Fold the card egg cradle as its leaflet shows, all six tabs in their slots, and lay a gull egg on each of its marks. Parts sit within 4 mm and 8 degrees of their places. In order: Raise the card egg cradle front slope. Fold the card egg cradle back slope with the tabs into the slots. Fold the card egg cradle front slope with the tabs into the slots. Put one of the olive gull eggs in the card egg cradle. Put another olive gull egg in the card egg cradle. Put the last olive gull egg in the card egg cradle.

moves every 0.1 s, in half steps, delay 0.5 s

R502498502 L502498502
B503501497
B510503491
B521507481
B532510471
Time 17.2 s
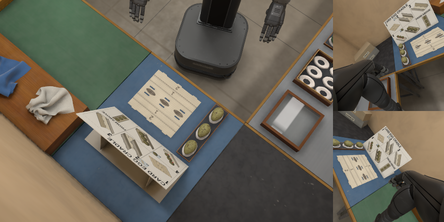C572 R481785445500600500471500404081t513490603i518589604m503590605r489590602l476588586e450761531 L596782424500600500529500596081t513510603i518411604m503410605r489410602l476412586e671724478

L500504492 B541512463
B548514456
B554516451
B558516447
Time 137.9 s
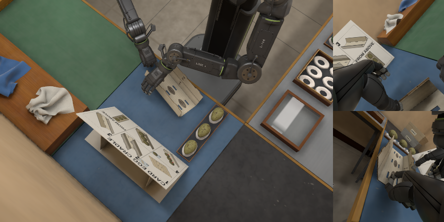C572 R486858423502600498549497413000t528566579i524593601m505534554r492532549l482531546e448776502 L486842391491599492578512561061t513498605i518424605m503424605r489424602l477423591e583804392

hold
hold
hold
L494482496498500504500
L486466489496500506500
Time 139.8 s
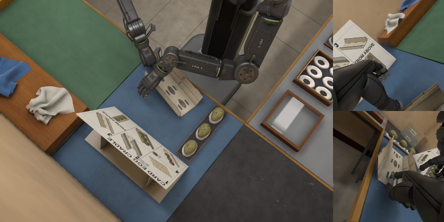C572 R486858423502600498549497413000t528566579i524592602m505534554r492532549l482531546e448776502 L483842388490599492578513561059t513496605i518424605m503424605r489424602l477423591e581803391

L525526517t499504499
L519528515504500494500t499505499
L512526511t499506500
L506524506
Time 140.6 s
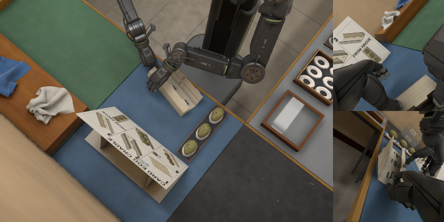C572 R486858423502600498549497413000t528566579i524592602m505534554r492532549l482531546e448776502 L492847395493600494579509561059t513496604i518424605m503424605r489424602l477423591e587805393

hold
hold
Lt501504499
hold
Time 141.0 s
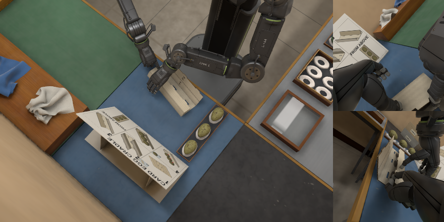C572 R486858423502600498549497413000t528566579i524592602m505534554r492532549l482531546e448776502 L492849395493600495579508561060t512497604i518424605m503424605r489424602l477423591e587805394

Lt502504499
Ri500490503 L500506498498500504500
L498506496496500504500
L496506496496500506500
L496506494496500506500t503502501
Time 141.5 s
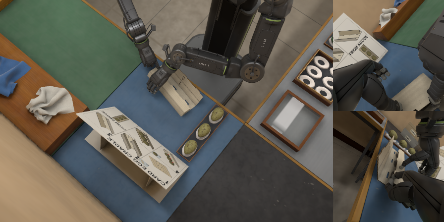C572 R486858423502600497549497413000t528566579i524592602m505534554r492532549l482531546e448776502 L491850395494600495579508561060t511497604i518424605m503424605r489424602l477423591e587805394

L494506494496500508500
L496506494494500508500t503499501
L494504494t503497501
L494504494494498508500t503495501
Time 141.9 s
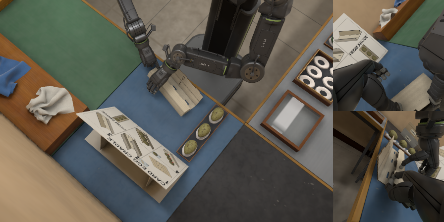C572 R486858423502600497549497413000t528566579i524592602m505534554r492532549l482531546e448776502 L491850395493600495579509561062t512499604i518424605m503424605r489424602l477423591e587805394

L492504494t503493501
L492506496494498508500t503491501
Ri501489503 L492504496t503489501
Lt503487501
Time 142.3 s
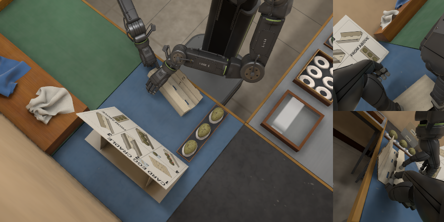C572 R486858423502600498549497413000t528566579i524592602m505534554r492532549l482531546e448776502 L490850394490599493579512560066t512503604i518424605m503424605r489424602l477423591e587806394

L496504496498500504500t503486501
Lt503485501
Lt502485500
Lt502484500
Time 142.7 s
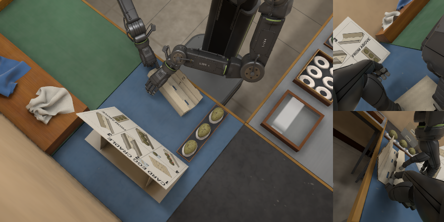C572 R486858423502600498549497413000t528566579i524592602m505534554r492532549l482531546e448776502 L490850394488599491578515560068t512505604i518424605m503424605r489424602l477423591e587806395

Lt502484500
hold
Ri501490503 Lt502487500
L498502498
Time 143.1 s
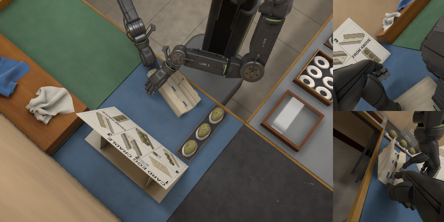C572 R486858423502600498549497413000t528566579i524592602m505534554r492532549l482531546e448776502 L489850393487599490578516560065t513502604i518424605m503424605r489424602l477423591e587806395

Lt501489500
hold
hold
Lt501492501
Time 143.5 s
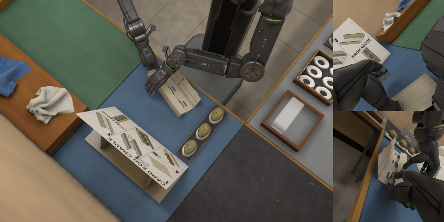C572 R486858423502600498549497413000t528566579i524592602m505534554r492532549l482531546e448776502 L489850393487599490578516560060t513497604i518424605m503424605r489424602l477423591e587806395

Lt501493501
Lt501495501
hold
Li500502501m500501500r500501500l500501501
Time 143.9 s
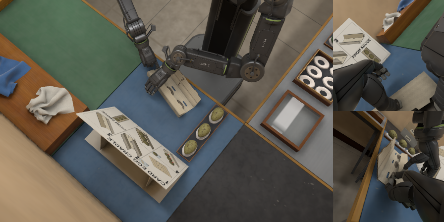C572 R486858423502600498549497413000t528566579i524592602m505534554r492532549l482531546e448776502 L489850393487599490578517560057t513494604i518424605m503424605r489424602l477423591e587806395

Lt500496500i500507501m500505500r500505500l500508501
L500504498498502502500t500497499i500506500
L500506500t500498500m500505500r500505500l500505500
L502506500498504502500t500496500i500504500m500505500r500505500l500503500
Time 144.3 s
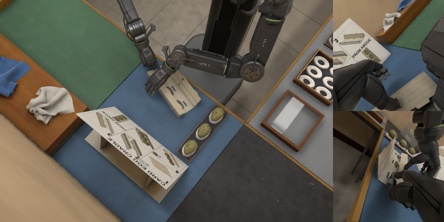C572 R486858423502600498549497413000t528566579i524592602m505534554r492532549l482531546e448776502 L489850393487599490578517560056t513493605i518424605m503424605r489424602l477423591e587806395

Ri501490502 L502506502t500495500i500504500m500505500r500505500l500502500
L502506500500506500500t500495500i500503500
L502506500
Ri501489503 L502506500498506500500t500495500
L502506500498504502500
